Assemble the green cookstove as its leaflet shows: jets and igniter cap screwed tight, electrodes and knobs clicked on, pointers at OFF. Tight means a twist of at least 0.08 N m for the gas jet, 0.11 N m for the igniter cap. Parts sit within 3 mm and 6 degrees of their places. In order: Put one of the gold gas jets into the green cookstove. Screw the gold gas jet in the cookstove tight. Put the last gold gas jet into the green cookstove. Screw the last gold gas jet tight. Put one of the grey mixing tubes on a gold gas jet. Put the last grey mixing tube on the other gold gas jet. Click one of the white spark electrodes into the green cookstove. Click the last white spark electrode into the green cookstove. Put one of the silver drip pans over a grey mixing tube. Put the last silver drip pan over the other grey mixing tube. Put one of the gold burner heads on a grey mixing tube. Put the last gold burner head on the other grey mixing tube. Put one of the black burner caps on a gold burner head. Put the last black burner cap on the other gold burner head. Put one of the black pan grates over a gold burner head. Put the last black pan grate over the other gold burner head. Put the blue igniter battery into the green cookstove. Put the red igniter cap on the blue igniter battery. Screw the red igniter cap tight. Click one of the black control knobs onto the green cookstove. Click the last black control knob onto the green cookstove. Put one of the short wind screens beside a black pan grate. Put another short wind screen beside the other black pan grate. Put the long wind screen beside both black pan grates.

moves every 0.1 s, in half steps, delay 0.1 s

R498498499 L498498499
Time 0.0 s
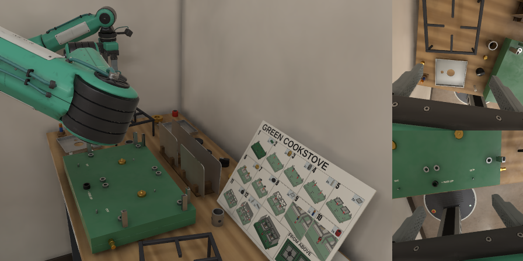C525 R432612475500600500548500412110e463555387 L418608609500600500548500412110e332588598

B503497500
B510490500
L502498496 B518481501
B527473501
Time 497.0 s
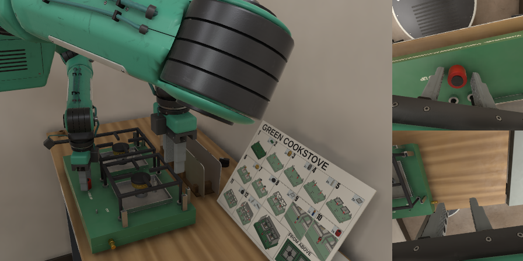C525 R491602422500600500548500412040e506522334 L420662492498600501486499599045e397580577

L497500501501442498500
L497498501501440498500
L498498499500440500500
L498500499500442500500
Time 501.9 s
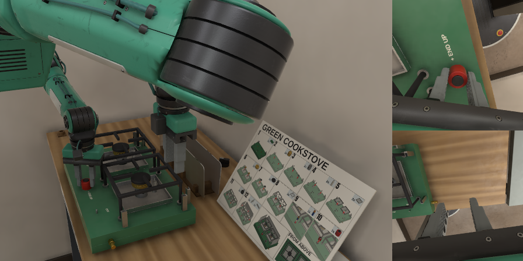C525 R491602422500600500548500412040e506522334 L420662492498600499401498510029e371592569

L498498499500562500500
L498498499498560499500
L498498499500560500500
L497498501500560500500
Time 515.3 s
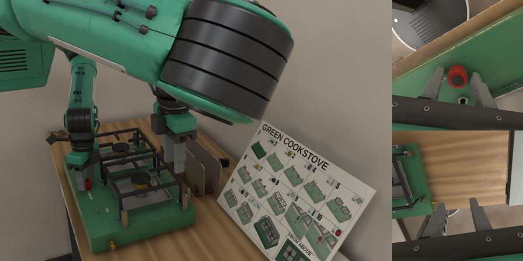C525 R491602422500600500548500412040e506522334 L420662492498600501522499597045e401578577

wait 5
L497482501
L497462501
L496442498
L494426498
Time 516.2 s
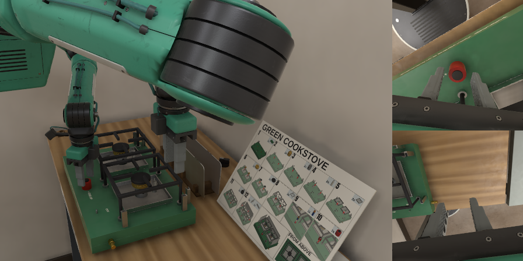C525 R491602422500600500548500412040e506522334 L420657492498600501522499598045e401577578

L496420498
L494426498
L496446498
L496466498
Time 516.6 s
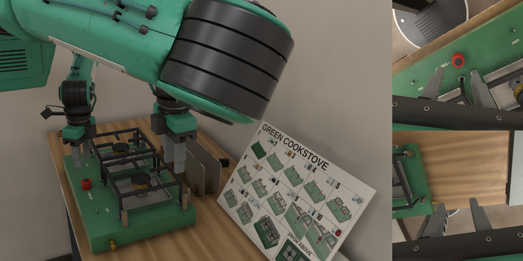C525 R491602422500600500548500412040e506522334 L419640491498600501522499598045e404572581

L498484499
hold
L497500501
hold
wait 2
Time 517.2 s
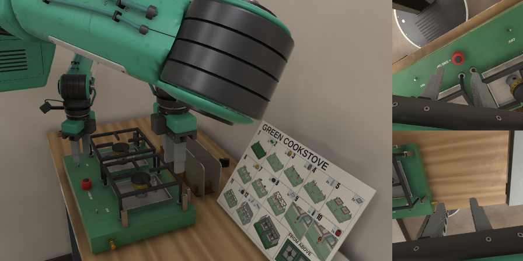C525 R491602422500600500548500412040e506522334 L419637491498600501522499597045e405571581

hold
L499498497498498499500
L501496492496492498500e488510497
L504496486494488499500e482516497
L507494483491484501500e478518495
L510492481491478501500e475520493
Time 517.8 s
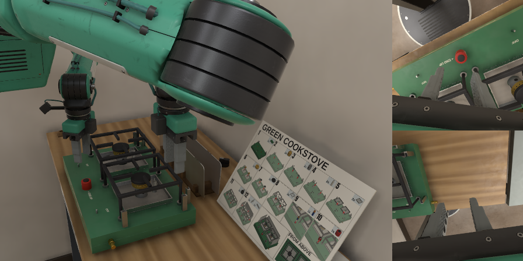C525 R491602422500600500548500412040e506522334 L420637489498600498517502599045e403573581

L514490478488472502500e466524492
L516490477484468502500e460528492
L518488477484464502500e454530491
L520486483483460504500e447532486
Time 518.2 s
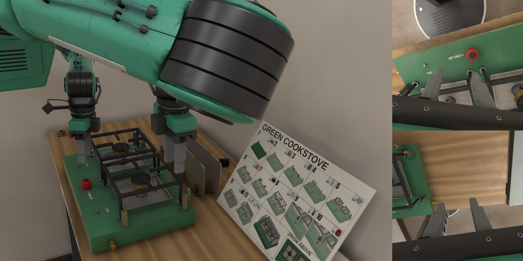C525 R491602422500600500548500412040e506522334 L424635485498599489497511599045e396578579

L524486489483456504500e441530486
L526488496482450506500e435530485
L524488504483448508500e431528484
L523492516483444510500e425528481
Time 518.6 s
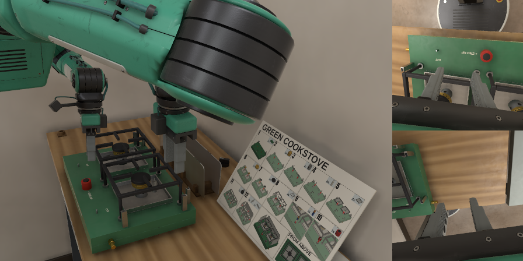C525 R491602422500600500548500412040e506522334 L429632482500597475463523590045e383585576

L523494527485442511500e421524482
L520498539485442511500e418518478
L516500550486440512500e414512478
L509504560488438512500e415508479
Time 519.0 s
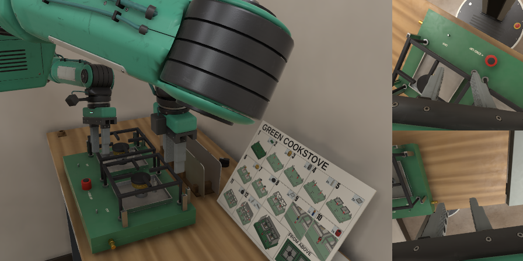C525 R491602422500600500548500412040e506522334 L435631488505593464426528562045e366590571

L502508572489438515500e414502478
L492510581491438516500e414496478
L485512587494440515500e416490477
L478512593496442516500e420486479
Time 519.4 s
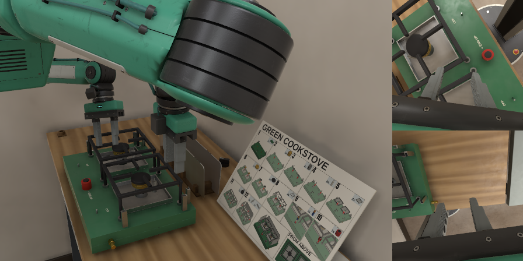C525 R491602422500600500548500412040e506522334 L436632503512591460404521518045e346591566

L470512596498442514500e424482480
L463510597498444514500e425476483
L457508597501448513500e431472484
L453504595502450512500e436470486
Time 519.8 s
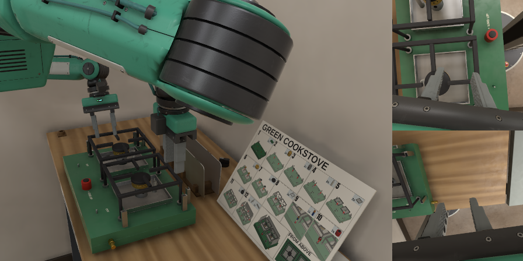C525 R491602422500600500548500412040e506522334 L430635524519592464404509474045e328586562

L449502594503454512500e440470488
L451498585504458510500e450470490
L453494580504462510500e454468491
L454492572505466509500e462470492
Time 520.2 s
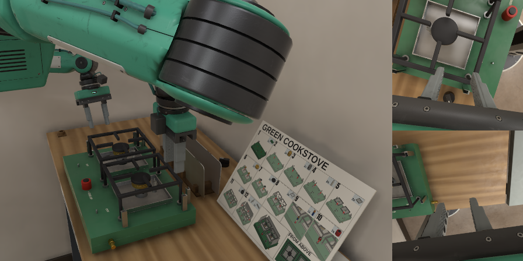C525 R491602422500600500548500412040e506522334 L419635545522594473419502442045e314579559

L457492564506470507500e466472494
L462490553504476506500e471476496
L468488545505480504500
L473490538505484504500
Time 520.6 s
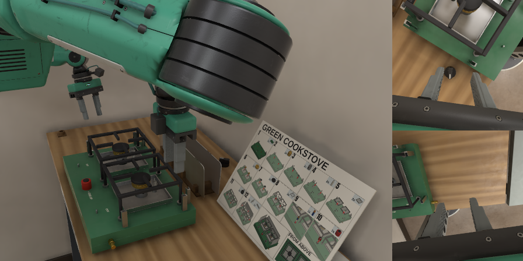C525 R491602422500600500548500412040e506522334 L410633560522596481434500424045e306572558

L479492528503488503500
L486494518502492501500
L492498509502496501500
hold
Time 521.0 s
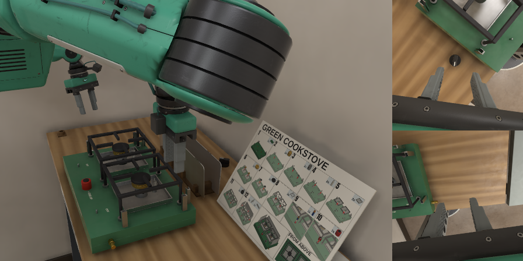C525 R491602422500600500548500412040e506522334 L406632567521596485442500418045e303569557

hold
L501514498500500500485
L501532498
L501548498
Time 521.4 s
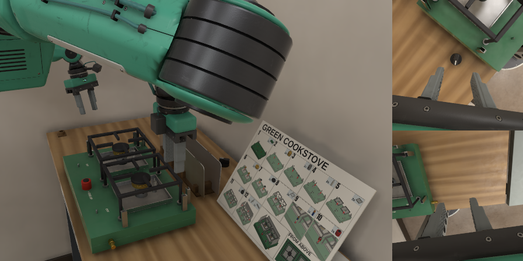C525 R491602422500600500548500412040e506522334 L406633567521597485443500418040e303570557

L499560497
L500570496
L498574495
L498576495
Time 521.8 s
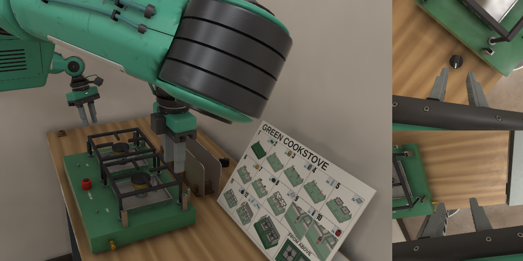C525 R491602422500600500548500412040e506522334 L406646567521597485443500418030e305574554

L499574493500498500500e517534475
L502564494e518532477
L502556494e519526482
L502540496e515520489
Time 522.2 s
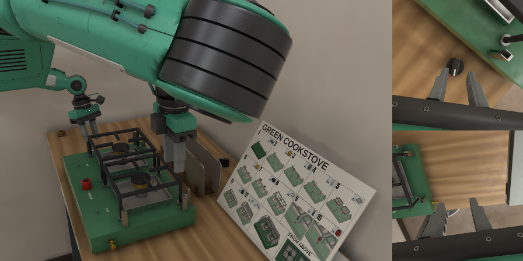C525 R491602422500600500548500412040e506522334 L406663566521597485443500418030e309581550

L501528498e511514494
L501514498e506508496
hold
hold
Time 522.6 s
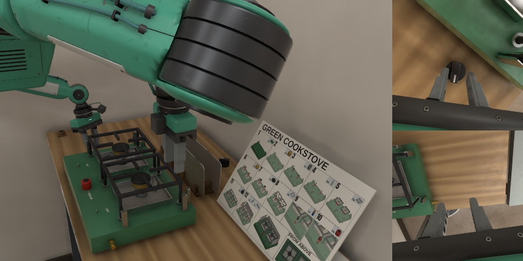C525 R491602422500600500548500412040e506522334 L407670565521597485443500418030e312584548

L497500501
L497502501
L500506500
L500510500
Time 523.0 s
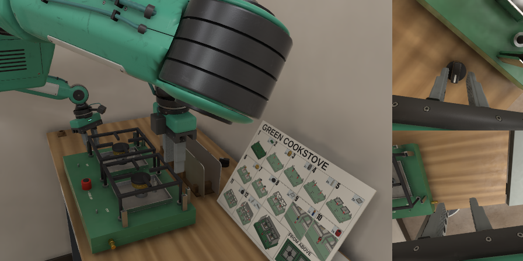C525 R491602422500600500548500412040e506522334 L407670565521597485443500418030e312584548

L498510499
L498510499
L498510499
L498510499
